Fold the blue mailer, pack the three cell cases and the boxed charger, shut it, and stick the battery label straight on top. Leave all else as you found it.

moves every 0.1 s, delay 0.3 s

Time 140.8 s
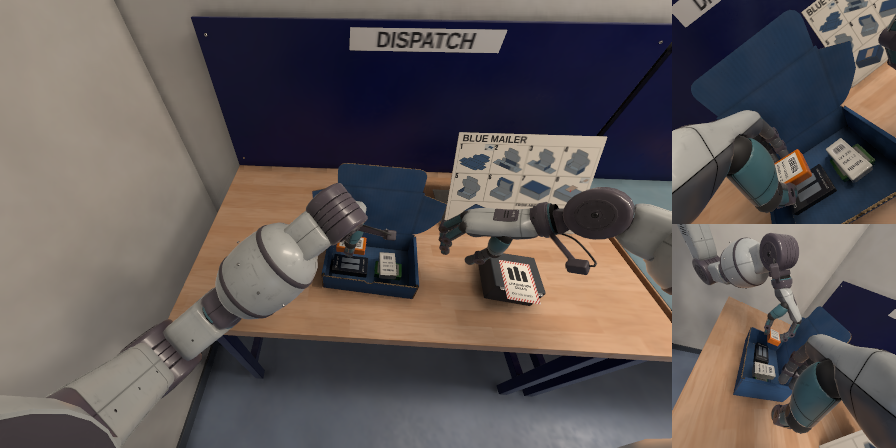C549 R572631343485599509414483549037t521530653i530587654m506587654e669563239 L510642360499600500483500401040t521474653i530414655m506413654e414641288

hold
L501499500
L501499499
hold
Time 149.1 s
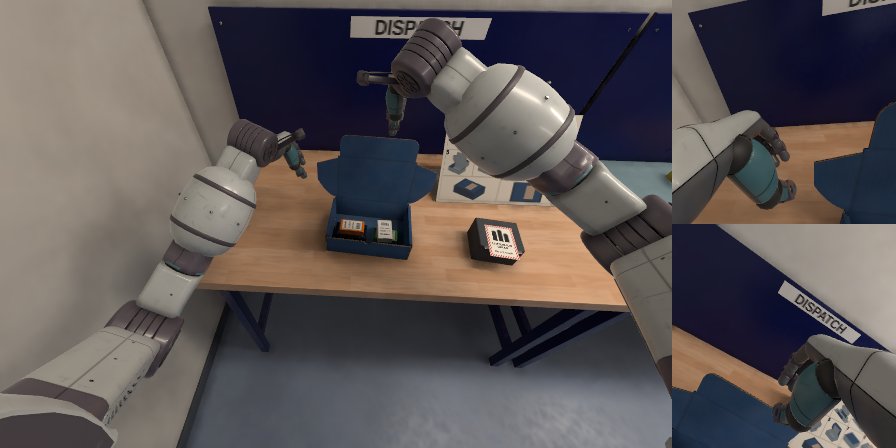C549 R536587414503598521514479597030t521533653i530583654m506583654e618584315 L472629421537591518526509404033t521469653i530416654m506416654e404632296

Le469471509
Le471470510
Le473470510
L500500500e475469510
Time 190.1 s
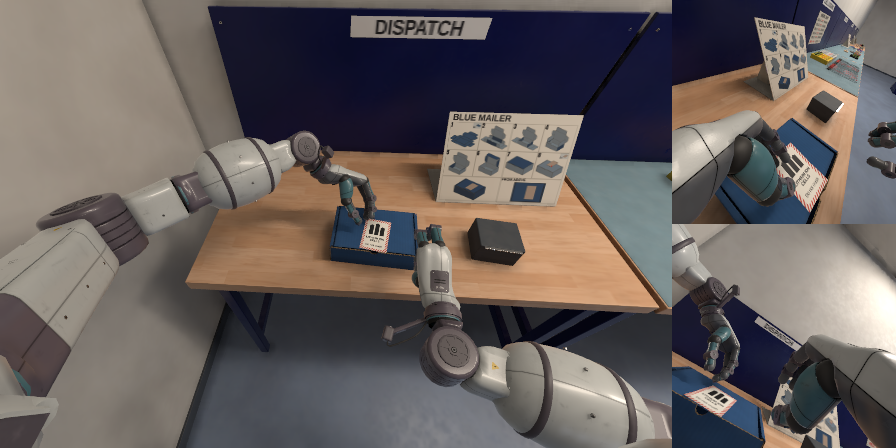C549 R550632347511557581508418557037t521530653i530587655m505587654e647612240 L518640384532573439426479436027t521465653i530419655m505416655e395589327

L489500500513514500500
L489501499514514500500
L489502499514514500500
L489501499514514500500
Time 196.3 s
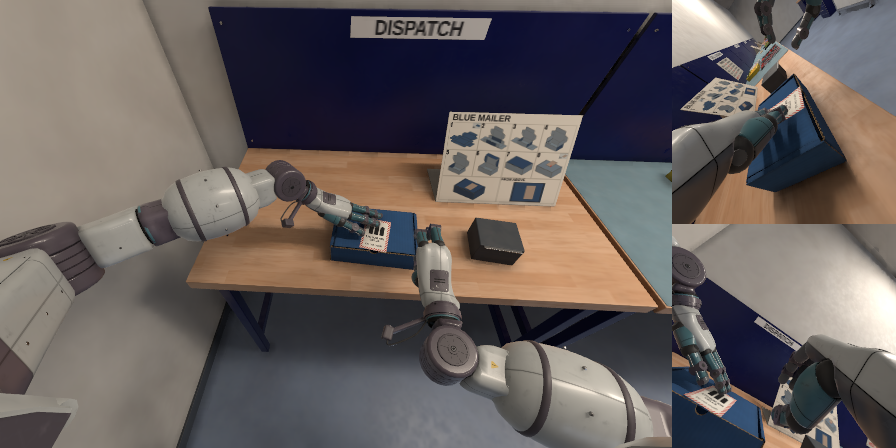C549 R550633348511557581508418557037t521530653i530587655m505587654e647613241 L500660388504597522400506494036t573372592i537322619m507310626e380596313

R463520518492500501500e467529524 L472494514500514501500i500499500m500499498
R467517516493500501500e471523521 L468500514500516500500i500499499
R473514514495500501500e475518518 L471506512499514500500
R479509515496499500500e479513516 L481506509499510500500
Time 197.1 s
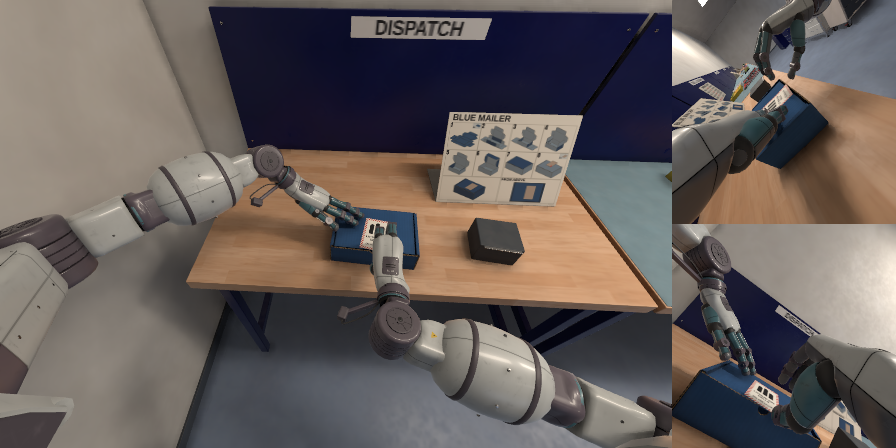C549 R529645358510569571509428569037t521530653i530587655m505587654e627630254 L485659396510597521403505522035t573372592i537323620m506311626e379593314

hold
Lm499500500
Lm500499499
hold
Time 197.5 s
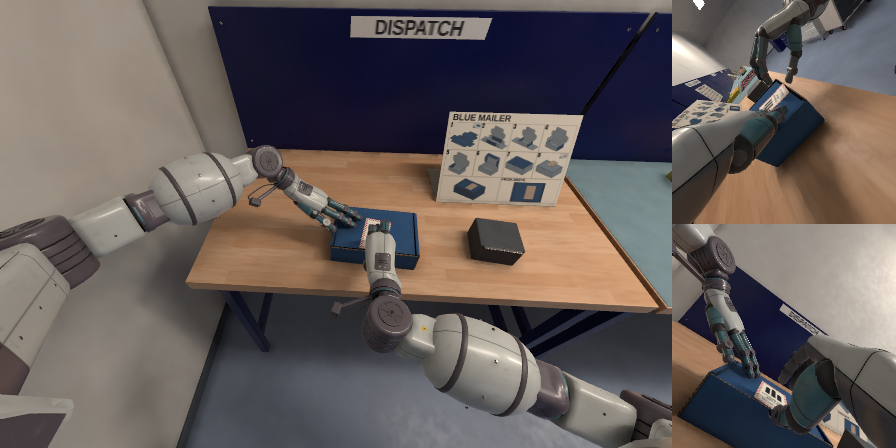C549 R526647360510570570509429570037t521530653i530587655m505587654e624632256 L485660395510597520403505524036t573372592i537322619m506310626e379593314

Li501501501m500499499
R500500499 Lm500501500
Li501501502m500500499
Lm500501500
Lm500501501
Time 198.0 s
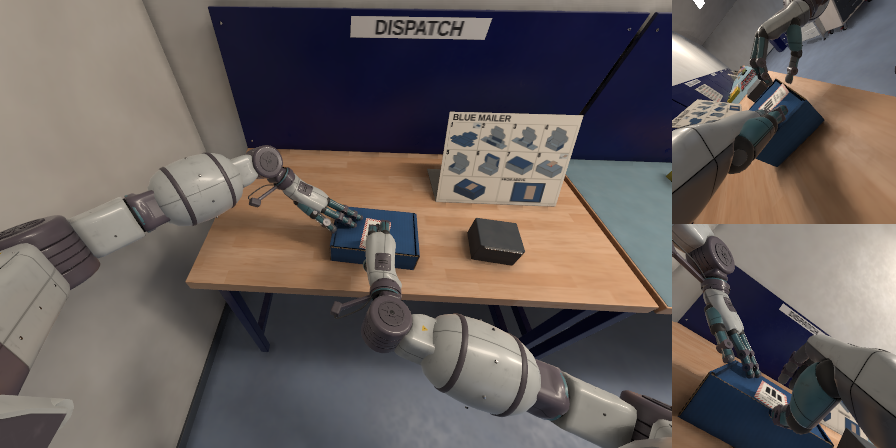C549 R526647360510570570509429570037t521530653i530587655m505587654e624632255 L485660395510597520403505523036t573372592i537322619m506309624e379593314

L500501500
R500500502 Li501500500
R500499504
R499499506
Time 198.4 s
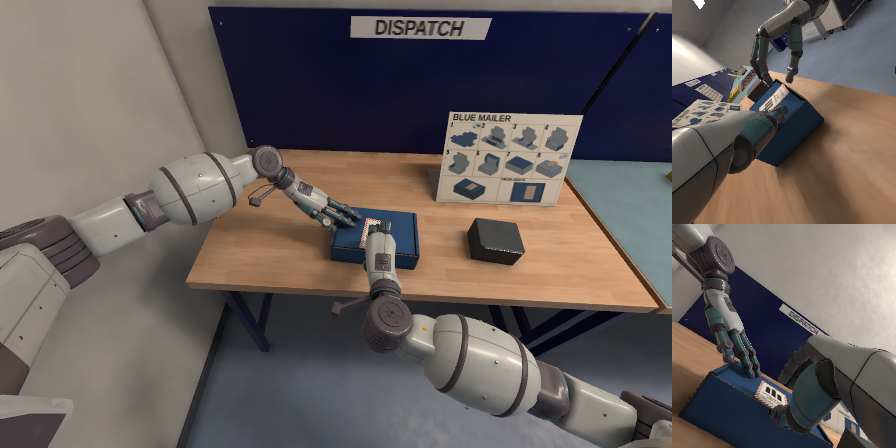C549 R526647360510570570509429570037t521530653i530587655m505587654e624632255 L485660395510597520403505523036t573372592i538322619m506310625e379593314

R499499506
R499499506 Li500500499m500501501
R500499506
R501500506 Li500501501
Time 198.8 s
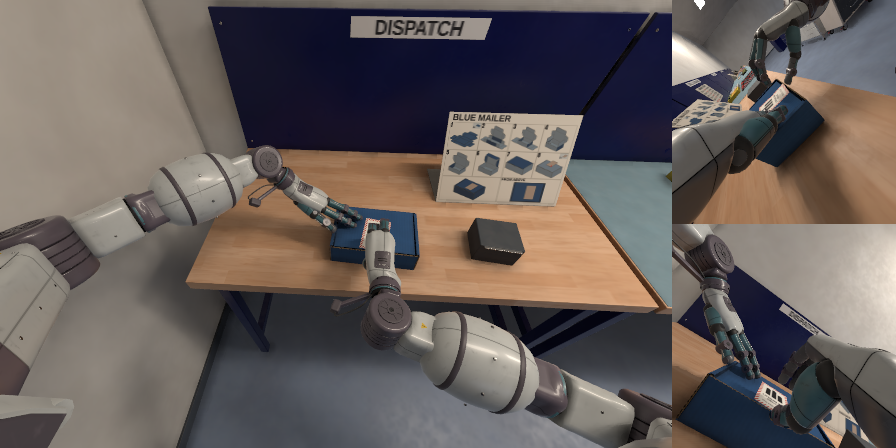C549 R525646362510570570509429570037t521530653i530587655m505587654e624632256 L485660395510597520403505523036t573372592i538322619m506310625e379593314

R501500505 Li500502502
R501499504 Lm501501502
R501498504t501501500 Li500502502
R502499505 Li500502502
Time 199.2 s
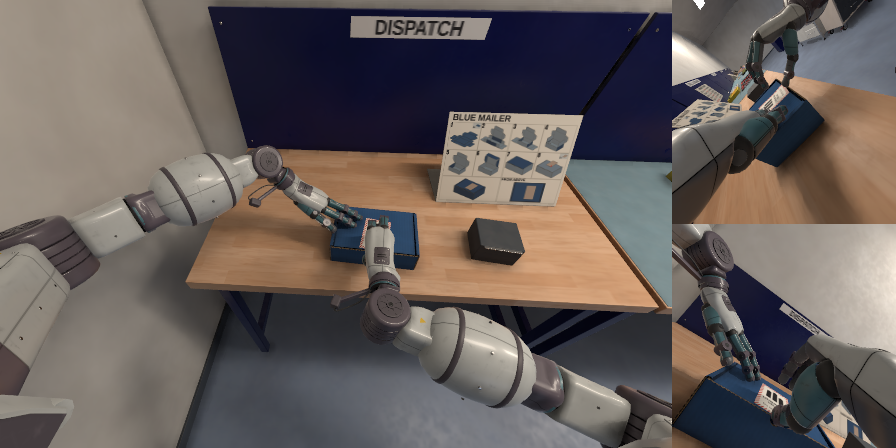C549 R525646364509570570510429570038t521528653i530587655m505587654e623632258 L485660395510597520403505523036t573372592i538322619m506310625e379593314

R500501500 L500500500500500500500i500502503
Rt501503500 L500501500m501500500
hold
Rt500501500 Li500501501
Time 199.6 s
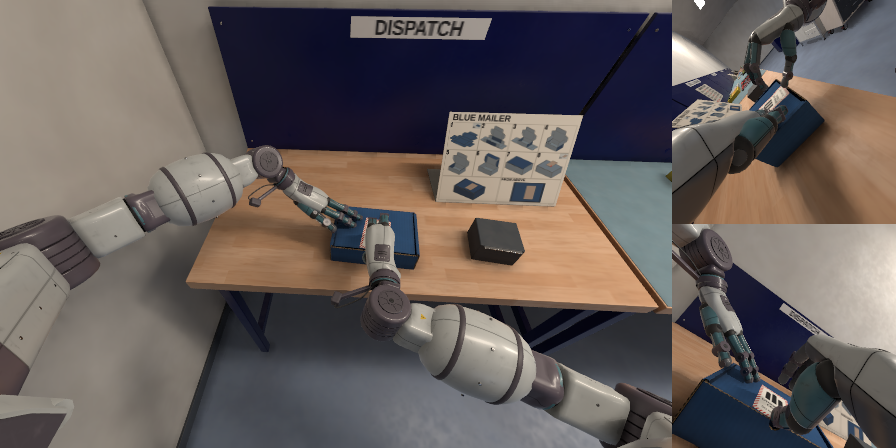C549 R526646365510571570510429570039t521528654i530587655m505587654e623632258 L485660395510597520403506523035t573372592i537323620m506311626e379593314

Rt500499500
Li501500500
R501500499501500500500 Lm500500499
R502501496508500499500
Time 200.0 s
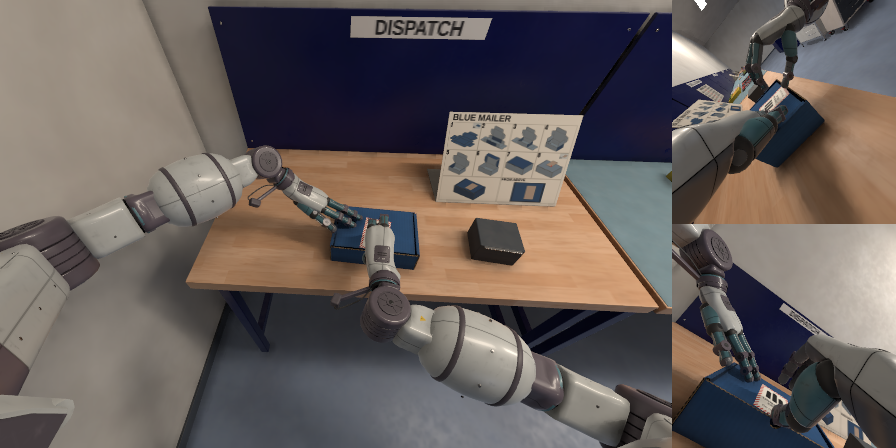C549 R526646365510570570510429570037t522530653i530587655m505587654e623632258 L485660395511597520403506523035t573372592i537323620m507310626e379594314

R502502492514500498500
R501504490518500497500
R500503491517500497500e499504490 Lm500500501
R500503495511500499500
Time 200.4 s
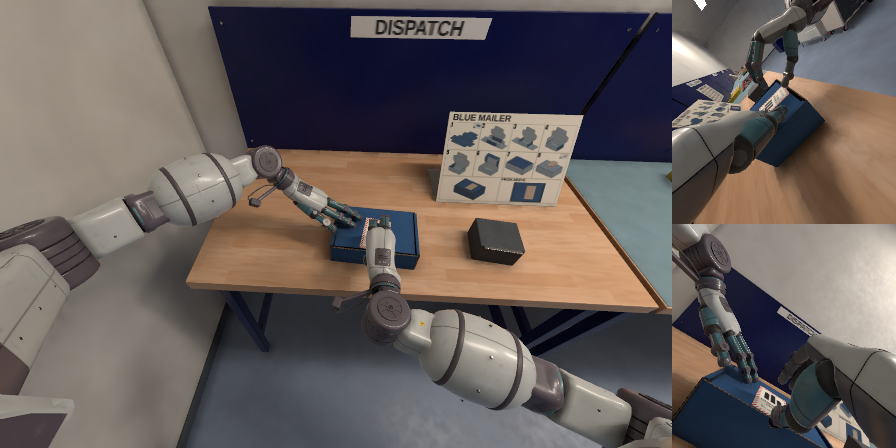C549 R526646363511563577509422563038t522529653i530587655m505587654e623633254 L485660395511597520403506523035t573372592i537323620m507310625e379594314

L500500501
hold
hold
hold
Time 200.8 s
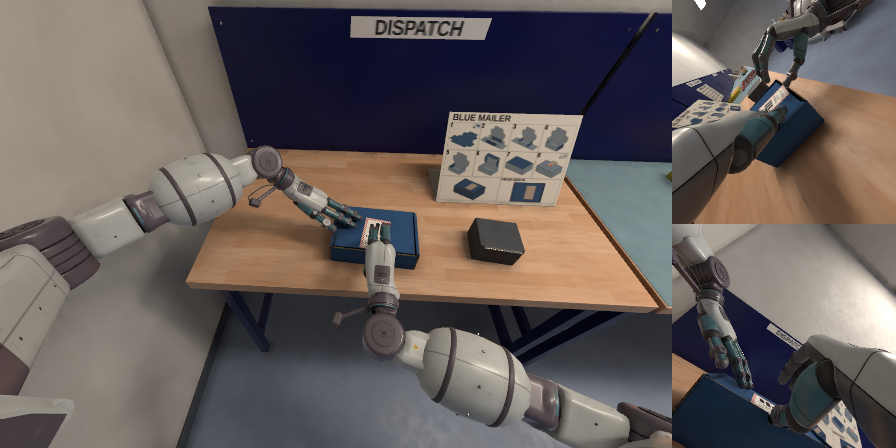C549 R526646361512550586507413549038t522529653i530587655m505587654e623634252 L485660395510597520403506523035t573372592i538323620m507310626e379593314

R499501500
R498501501
R499501502
R500500503
R501500503 Li500501500
R500500503 Li499500500
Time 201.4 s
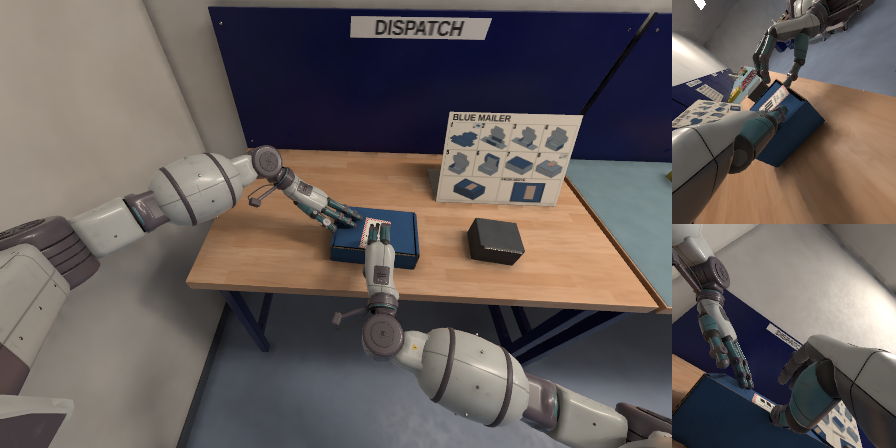C549 R526646362512550586507413549038t522529653i530587655m505587654e622634252 L485660395510597520403506523035t573372592i538323620m507310626e379593314

R501499503
R500500500 L500500500500500500500
Li501500500m500499499
Rt499501500 Lm500501500
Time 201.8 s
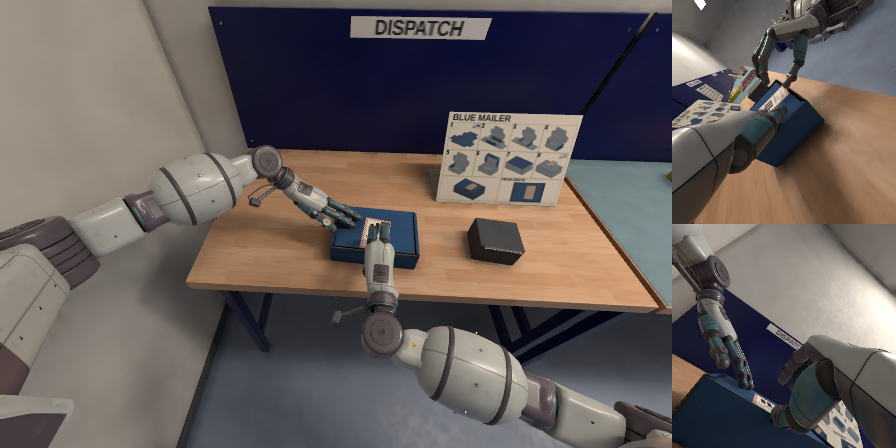C549 R526646363512550586507413549038t522529653i530587655m505587654e622634253 L485660395510597520403506523035t573372592i537323619m507310626e379593314

Lm500501500
Rt499501499
hold
hold
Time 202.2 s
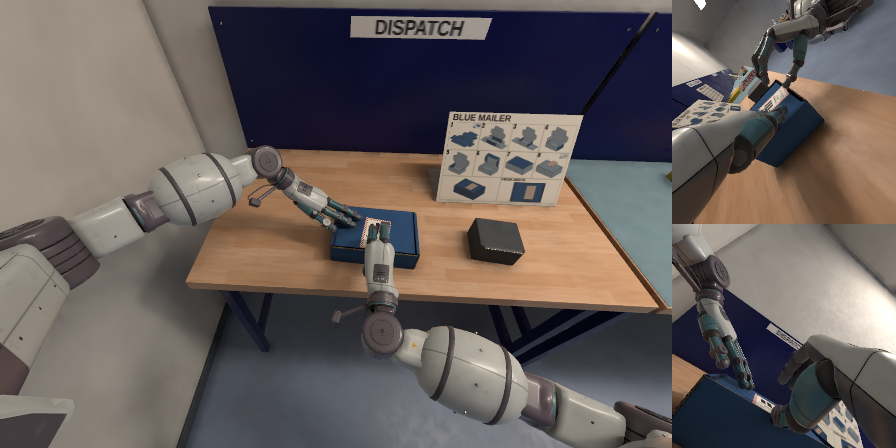C549 R526646362512550586507413549038t522529653i530587655m505587654e622634252 L485660395511597520403506523036t573372592i538323619m507310625e379593314

R501498499498500500500
R501495497496500500500t500499500i500499500m500499500
R501491499492500501500i500495500m500495500
R500488502488500502500i500494500m500494500 Li499500500
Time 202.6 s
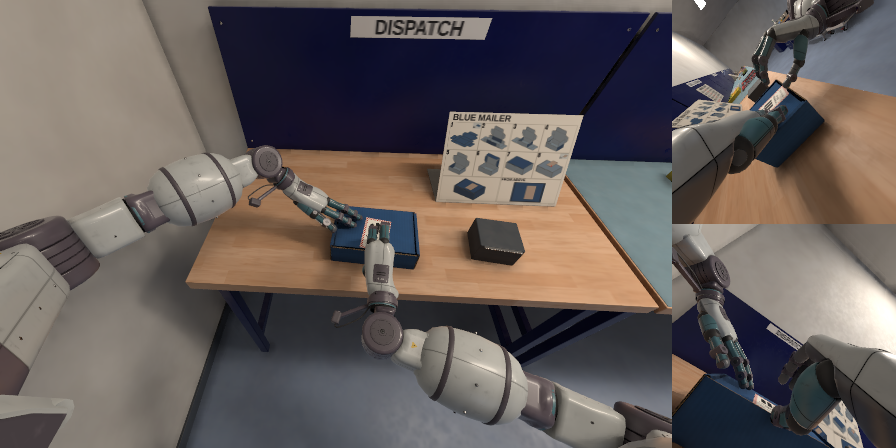C549 R526646362512551585507414550038t521529653i530587655m505587654e623634252 L485660395511597520403506523035t573372592i538322619m507311625e379593314

R501490510485500502500t500501500i500495500 Lm500501501
R502496517484500502500t500501500i500494500m500495500 Li499501501m500500501
R503500522484500502500i500492500m500492500e500492523 Lm500501502
R504504525484500502500i500494500m500495500 Li501502502m500500501
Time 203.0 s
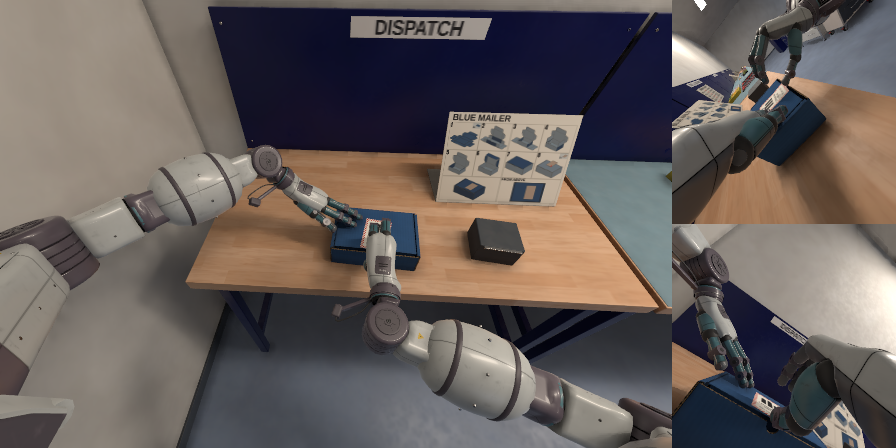C549 R527643364510563577509422562036t521525653i530581655m505582654e623633255 L485660395511597520403506523036t573372592i537322618m506311625e379593314

R505508528484500502500t501502500i500494500m500495500
R505512529485500502500i500494500m500495500 Lm500500499
R504510520490500502500i500494500m500495500 Li501500501
R501505509495500501500i500494500m500495500 Li501499500
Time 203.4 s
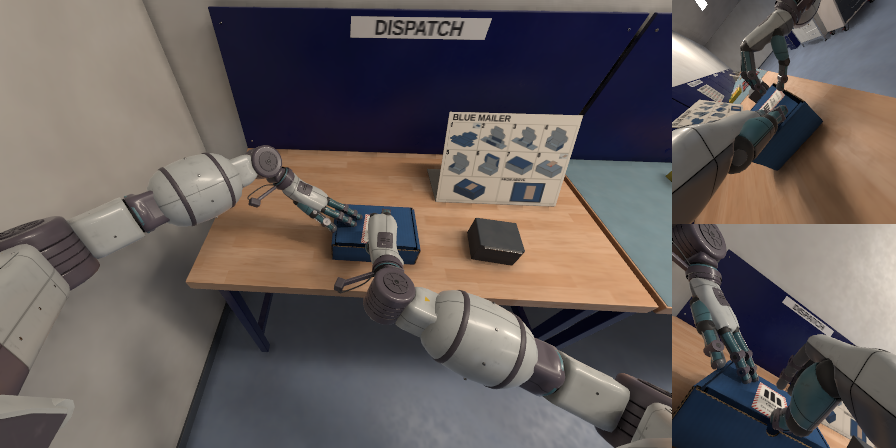C549 R528646372509579560511439578029t521525653i530574655m505575655e623630264 L485660395511597520403506523035t573372592i537323619m506310626e379594314

Ri500494500m500494500
Rm500495500
Rt500503500i500498499m500500499 Li500498498
Rt501506499i499497498m501501499
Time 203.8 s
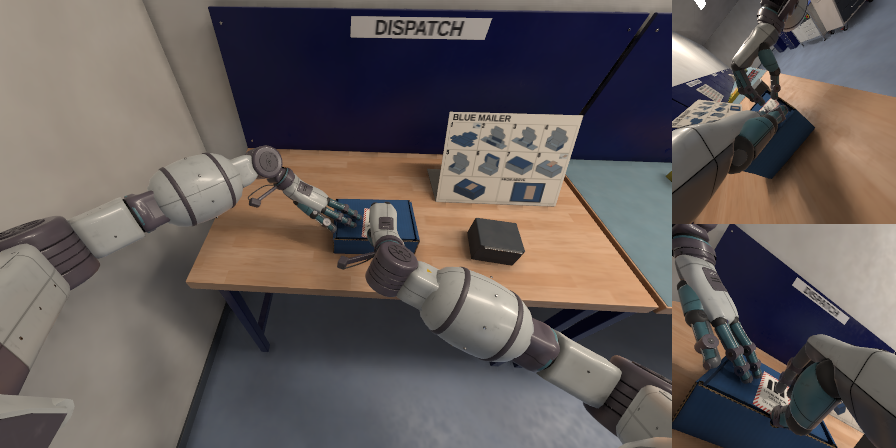C549 R529648377507585552512447584019t521529653i530567655m505569655e621629268 L485660395510597520403506523035t573372592i538322620m506311625e379594314

Rt501511499i499495498m501500499
Rt501512498i499494498m500498499 L500500501
R500500500i500496498
hold
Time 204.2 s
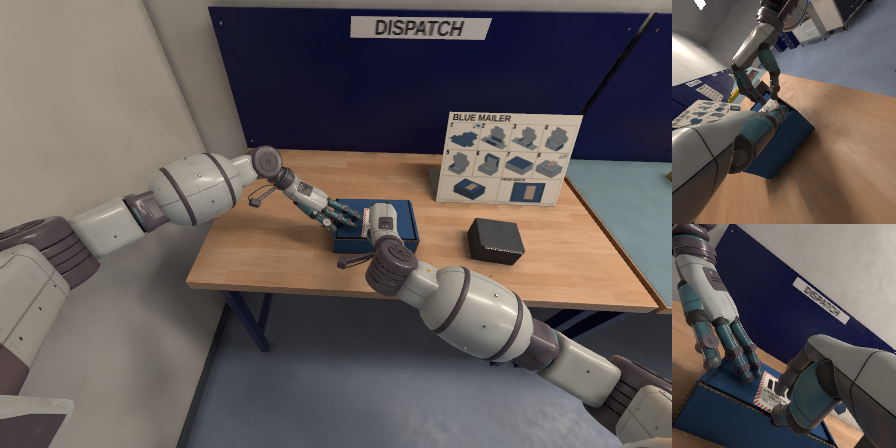C549 R529648377507585552512447584012t522533653i529562654m506568654e621629268 L485660395510597520403506523036t573372592i538322619m506311625e379593314

Li500501500
hold
Li500500499
Li500499498
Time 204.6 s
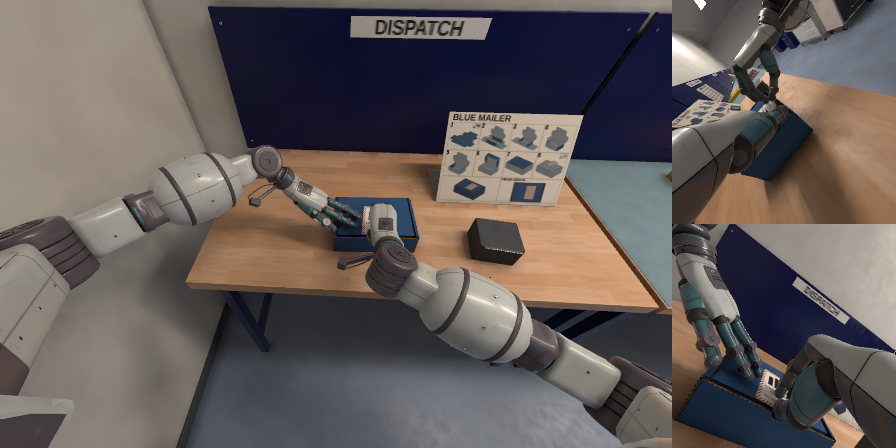C549 R529648377507585553512447584003t522539652i529558651m506566653e621629267 L485660395510597520403506523035t573372592i538322619m506311625e379593314

hold
Li500498497
hold
Li501498496
Li501498496
Li501497494
Li501497493
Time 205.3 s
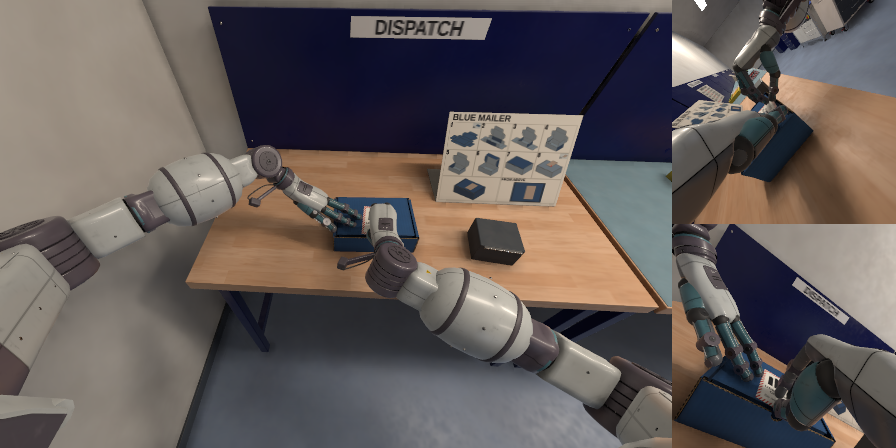C549 R529648377507585553512447584003t522539652i529558651m506566653e621629267 L485660395511597520403506523035t573372592i537323621m506311625e379594314

Li501496492
Li501496493
Li500501502
hold
Li499504506
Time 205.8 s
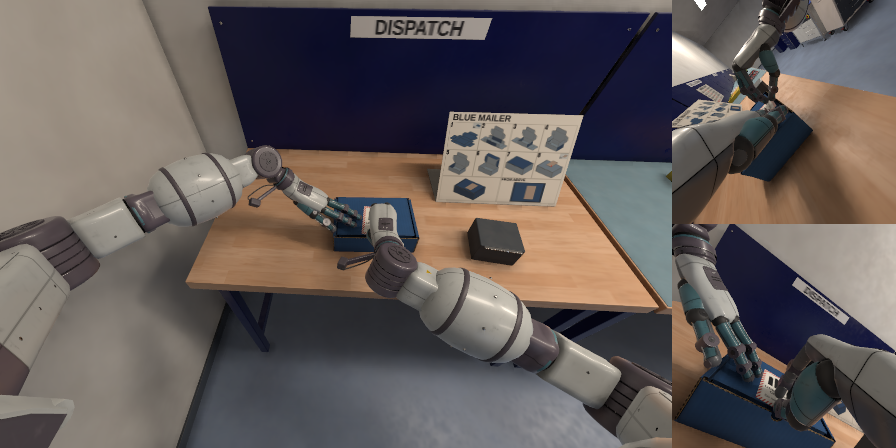C549 R529648377507585553512447584003t522539652i529558651m506566653e622629267 L485660395511597520403506523036t573372592i538320615m506311625e379594314

hold
hold
hold
hold
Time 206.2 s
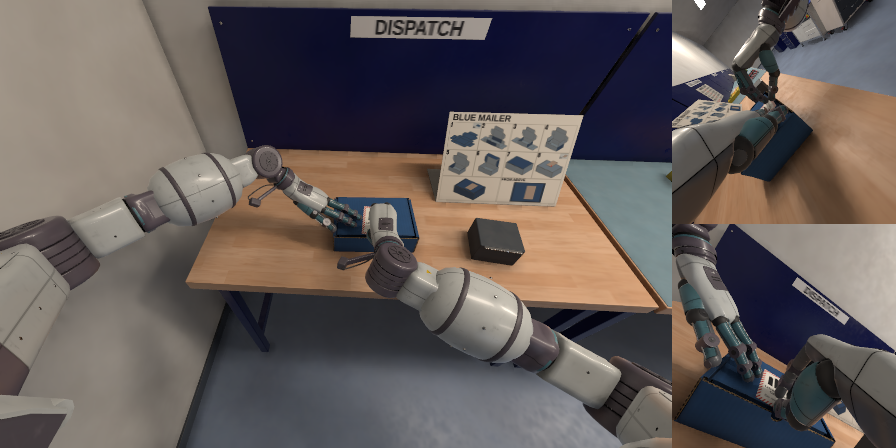C549 R529648377507585553512447584002t522539652i529558652m506566653e622629267 L485660395510597520403506523035t573372592i538322618m506311625e379593314

hold
hold
hold
hold
Li500501501
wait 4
Li500501501
hold
hold
Li500501502
hold
hold
hold
Li501500500
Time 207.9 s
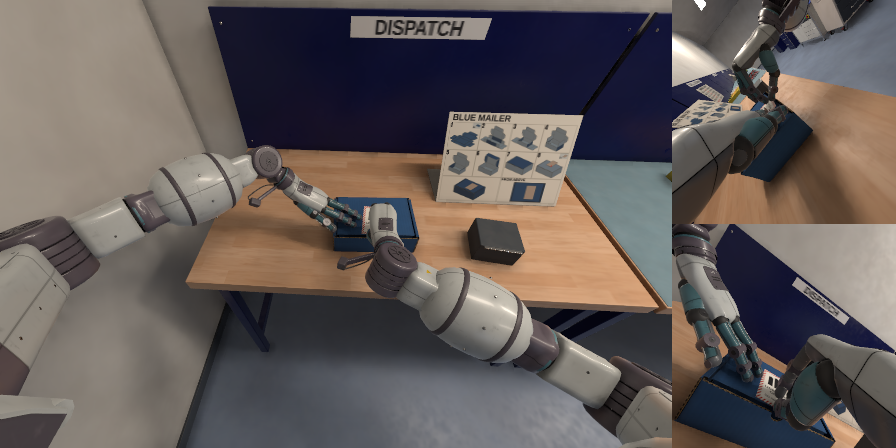C549 R529648377507585553512447584002t522540652i529558652m506566653e621629267 L485660395511597520403506523035t573372592i537323619m506311625e379594314

hold
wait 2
Li500500499
hold
Li501500500
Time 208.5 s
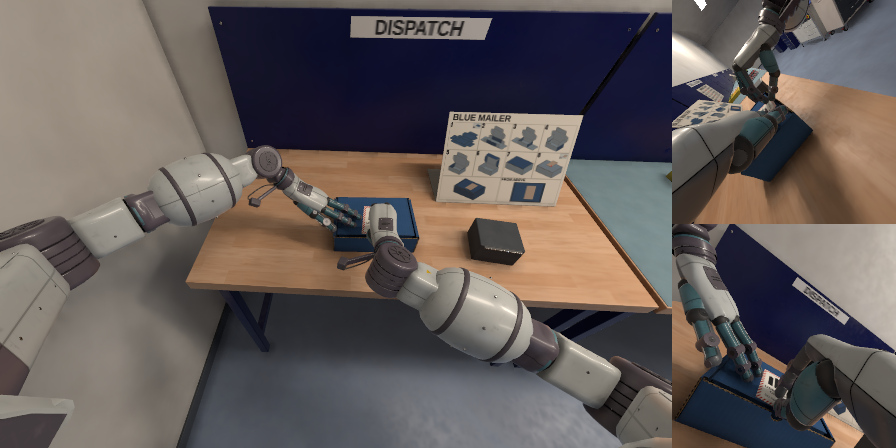C549 R529648377507585553512447584002t522540651i529558652m506566653e622629267 L485660395511597520403506523035t573372592i538323620m506311625e379594314

Li500500501
hold
Li500501501
hold
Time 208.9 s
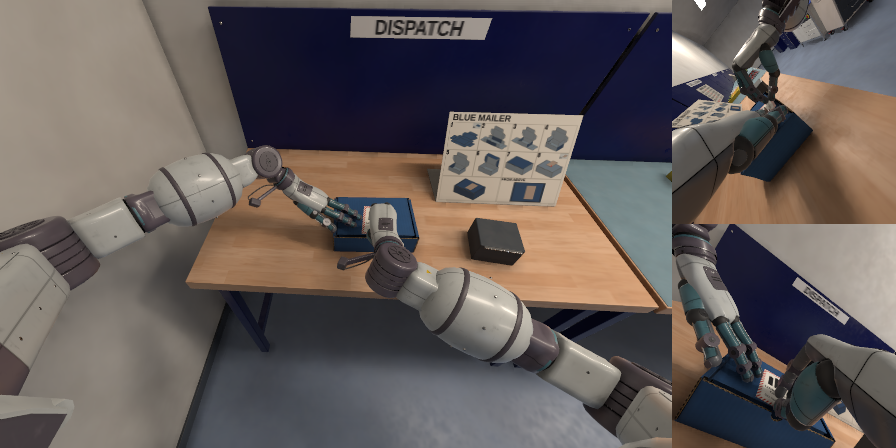C549 R529648377507585553512447584002t522540651i529558652m506566653e621629267 L485660395511597520403506523035t573372592i538322619m506311625e379594314

hold
hold
hold
hold
Li500501501
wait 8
Li499501501
hold
hold
hold
hold
Li500500501
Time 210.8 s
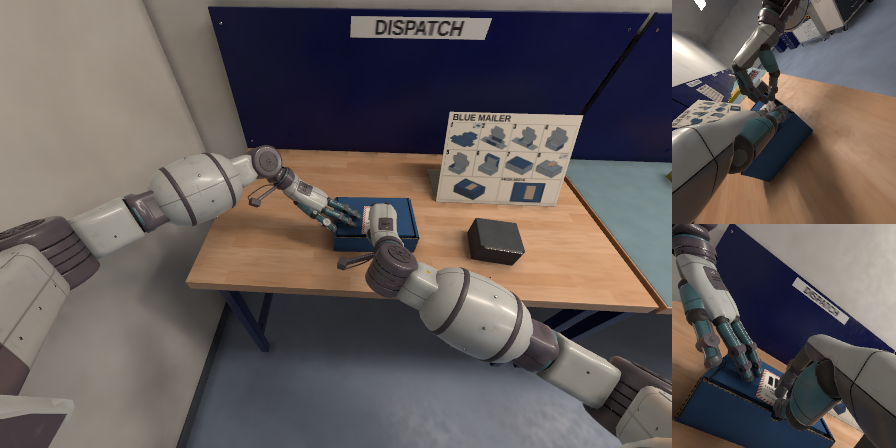C549 R529648377507585553512447584002t522540651i529558652m506566653e621629267 L485660395511597520403506523035t573372592i537323619m506311625e379594314

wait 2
Li500502502
Li500503503
hold
Li501500499
Li501500499
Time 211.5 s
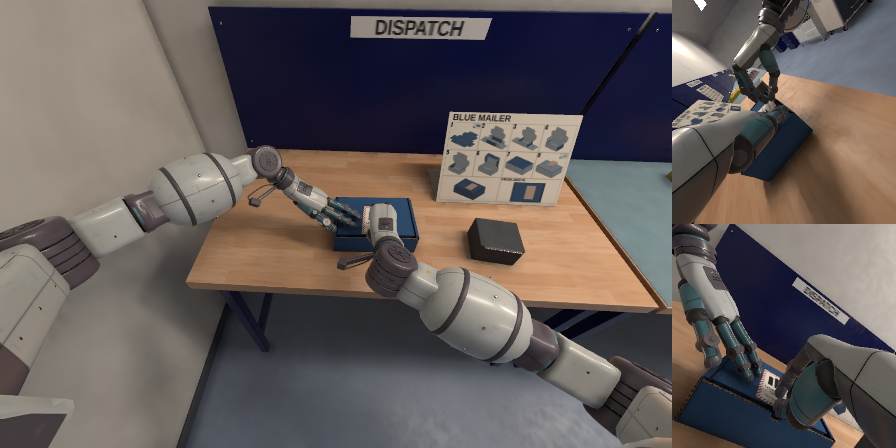C549 R529648377507585553512447584002t522540651i529558652m506566653e622629267 L485660395511597520403506523035t573372592i537323620m506311625e379594314

hold
hold
Li501501502
Li501500501
Li500501501
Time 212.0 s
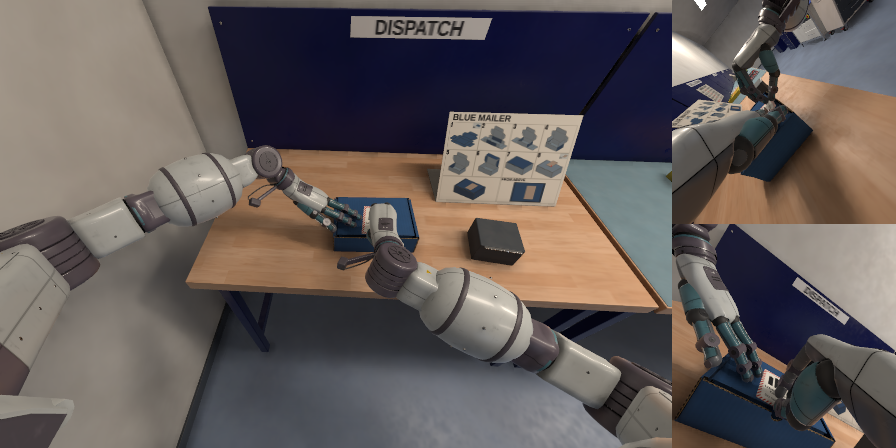C549 R529648377507585552512447584002t522540651i529558652m506566653e621629267 L485660395511597520403506523035t573372592i538323619m506311625e379594314

hold
hold
hold
R500500500 L500502500i500501502
R500500498 L500504500
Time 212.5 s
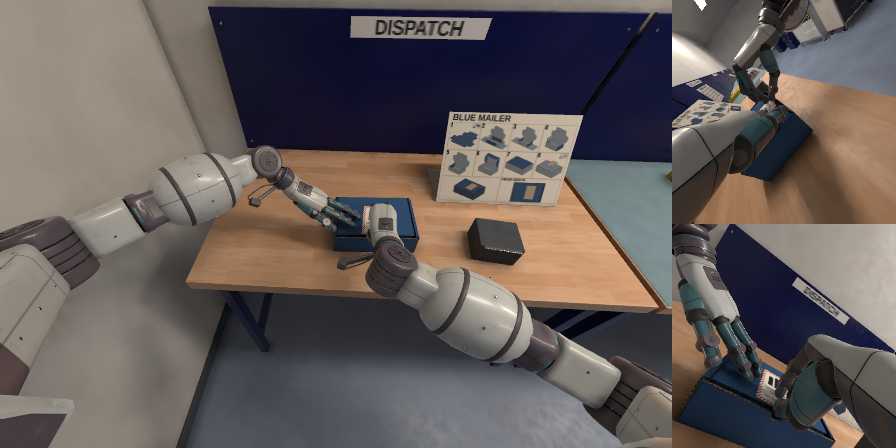C549 R529648377507585553512447584002t522540651i529558652m506566653e621629267 L485660395511597520403506523035t573372592i538323619m506311625e379594314

R500501497 L500505500i500501501
R500501496e503498499 L500505500
R500500494
R500499492t500503500i500498500m500496500 Lm500500501
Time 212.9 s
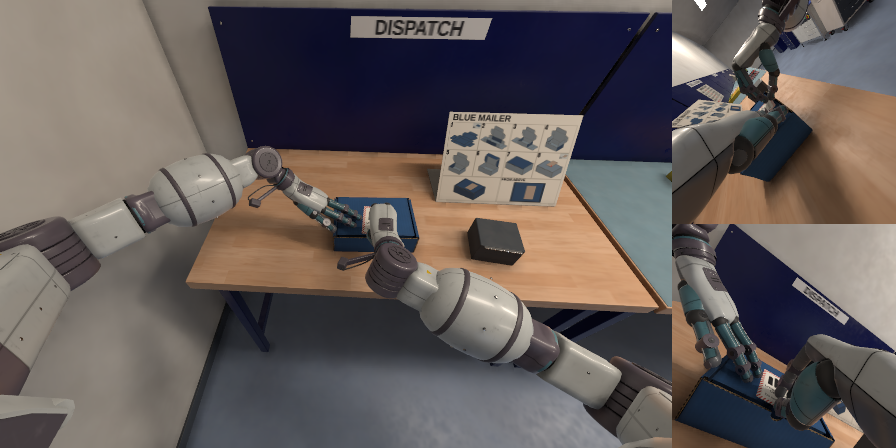C549 R529648377507585553512447584000t522542651i529559652m506566653e622629267 L485661395511597520403506523035t573372592i538323619m506311625e379594314

R500500491t499497503i500506503m500501502 L500502500i501502503
R501498492t499500502i500505502m500499501 Lm501501502
R501495492t499502502i500504502m500500501
R500493493t500506500
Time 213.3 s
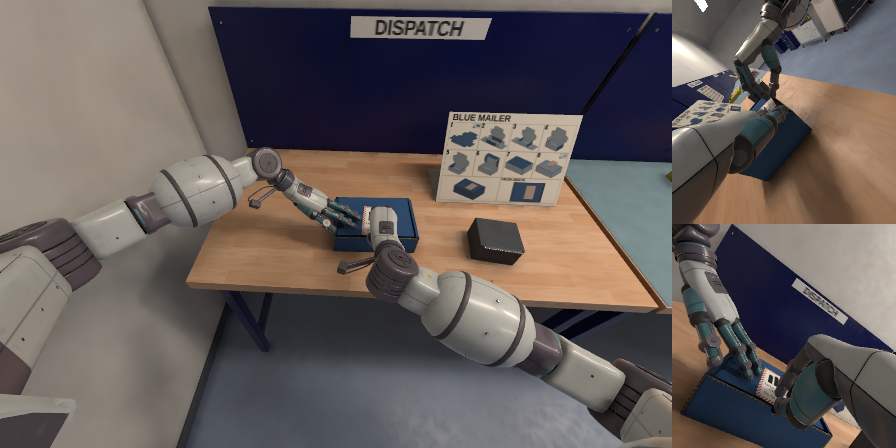C549 R529648374507585553512447584000t522542652i530560653m506564654e623629266 L485661395512597520403507523036t573372592i537322618m506309625e379594314

R500495496t500507500
R500498499t500507500
Rt500506500
Rt500503499i500498499m500499500 Lm500502502
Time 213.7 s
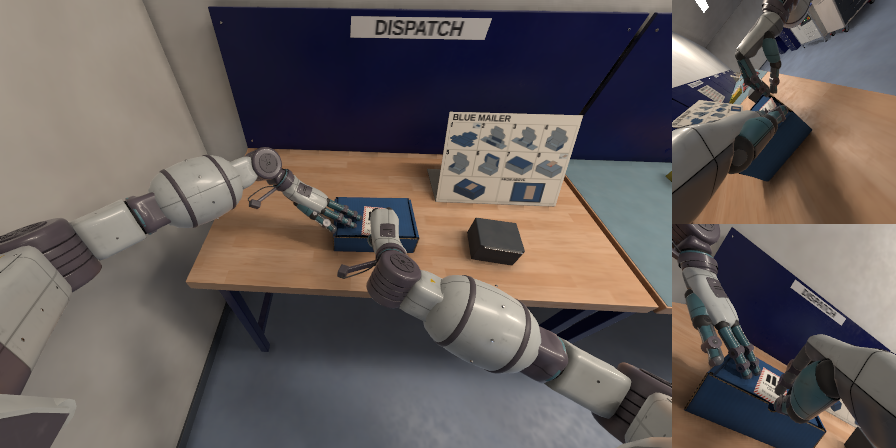C549 R529646371507585553512447584000t521546653i530564655m506564655e623629265 L485661396512597520403507523036t573372592i538322619m506310625e379595314

Rt500505498i500496498m500499499
Rt501507498i500495498m500498499
Rt501512496i500492497m501497498
R501499511500498500500
R502499532499495500500e504488518 Li500502502
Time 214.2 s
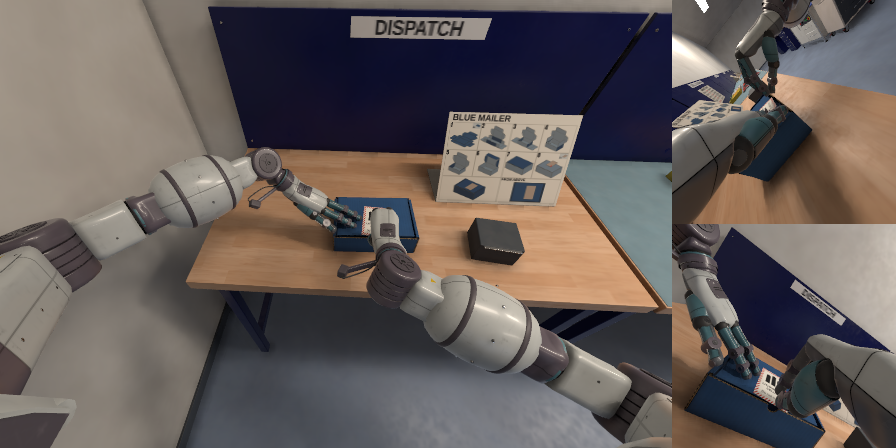C549 R529646371507585553512447584000t521550653i530564655m506563654e623629265 L485661395512597519403507523035t573372592i538323619m506310626e379595314

R503499548498493500500e504483527
R503499554497492500500e502483528 L500503501
R504501551498494501500e499487524
R506503546499496501500e496490521
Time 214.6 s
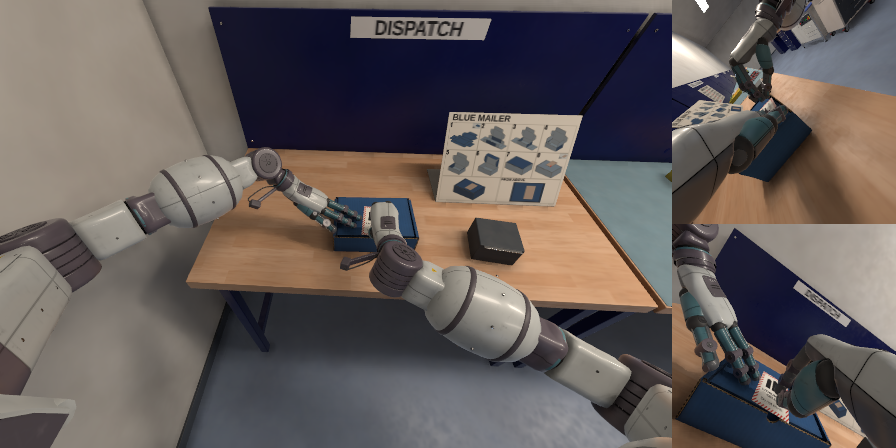C549 R529646382505585552507448585000t521551653i530564655m506562653e624625271 L485661395512597520403507523035t573372592i537323619m506311626e379595314

R505507534e495495514
R503509519
R501510507
R501509501
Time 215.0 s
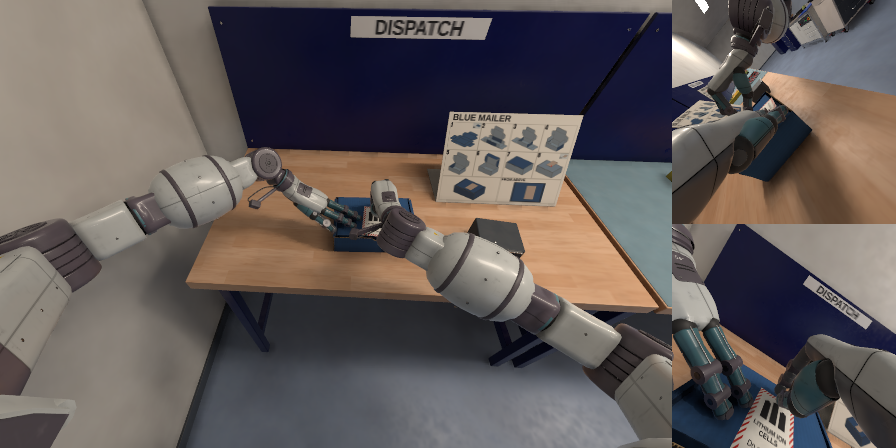C549 R531647400502587550502450587000t521551653i530564655m506562653e623621280 L485661395512597520403507523035t573372592i537323619m506310626e379595313

R501506500
R501506501 Li501502503
hold
hold
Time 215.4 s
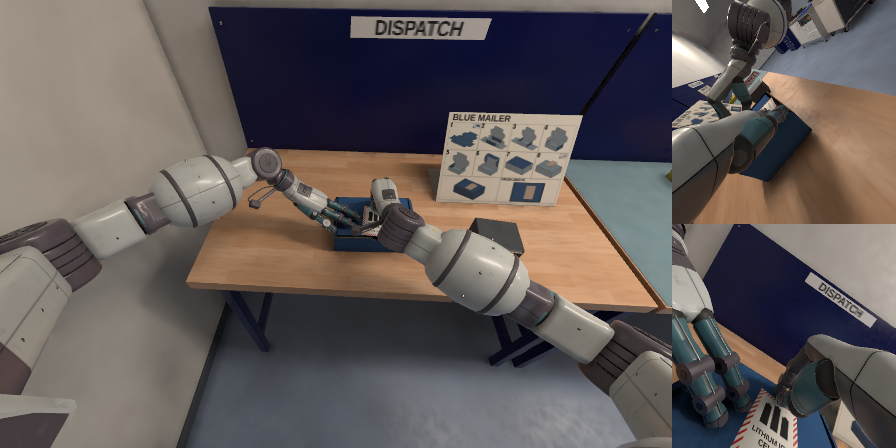C549 R531650402501586550502450586000t521553652i530565655m506562653e622622280 L485661396512597520403507523035t573372592i537323619m506310626e379595314

R500507497 L500503501i502501501
R499507492
R498507486 L500504501
R497507483 Lm501502502
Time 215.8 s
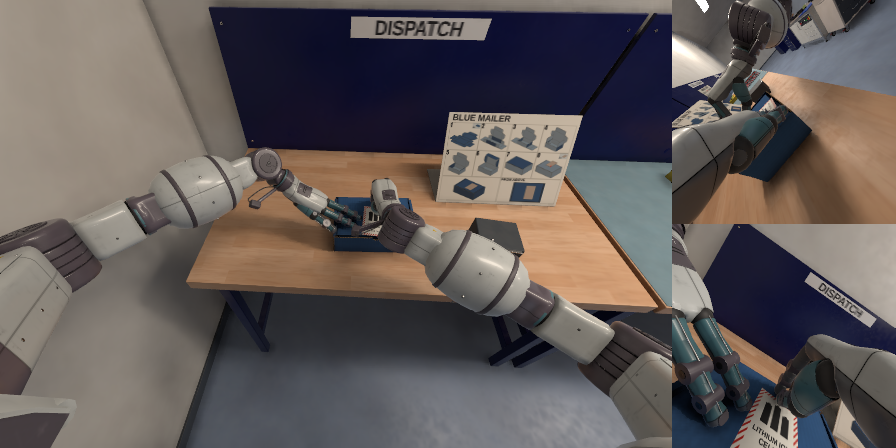C549 R531650401501586550502450586000t521554652i531565655m506563653e622622280 L485661396512597519403508523035t573372592i537322620m506310626e379595314

R497507481m500497499e504503491 L500503500i501502502
R498508481e504502491 L500503499
R498508481e504502491 L500503499i502503502
R498508481 L500503498i502503503
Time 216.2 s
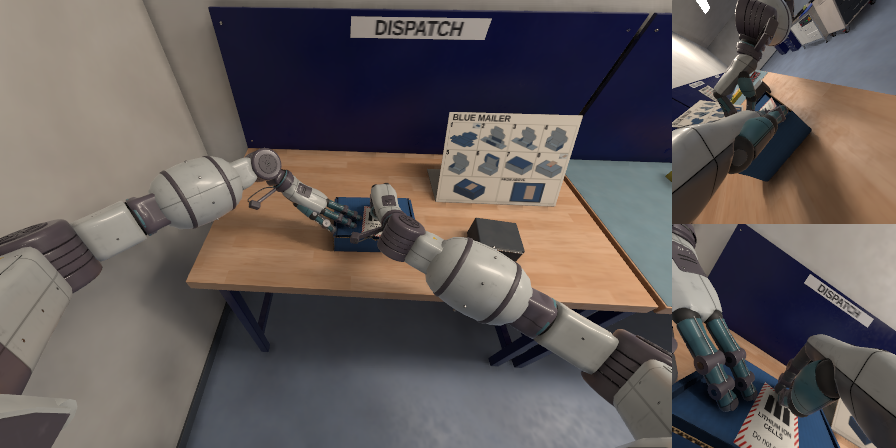C549 R530650395501586551502449586000t521555651i531566655m506563654e623623276 L485662396513597519403508523036t573372592i537322619m506310625e379595314

R498508481 L500504498
R497508481 L500504497i502504504m502502503
R497508481 L500504497
R497508482 L500504497i503504504
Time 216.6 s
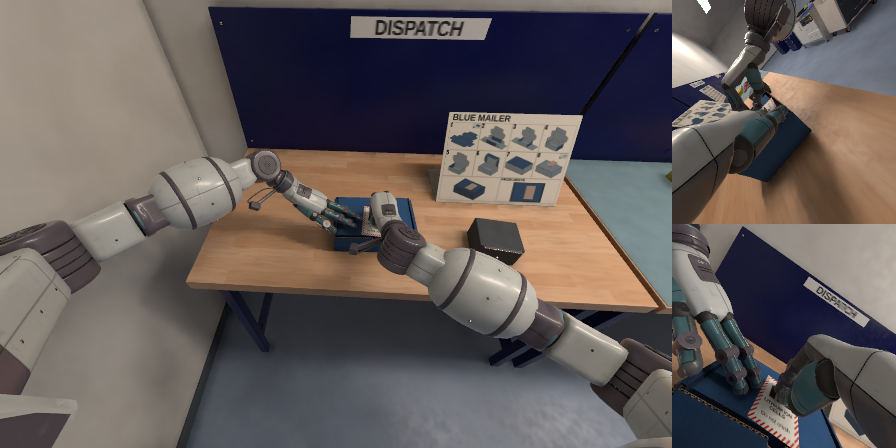C549 R530651388501586551502449586000t521557651i531567656m506564654e625624272 L485662395513597519403508522035t573372592i537322619m505310625e379595313

R498508484 L500504498i503504505m503502503
R498508487e502501495 L500505498i504505505
R499508492 L500505498m503501501
Li504504504m503502502
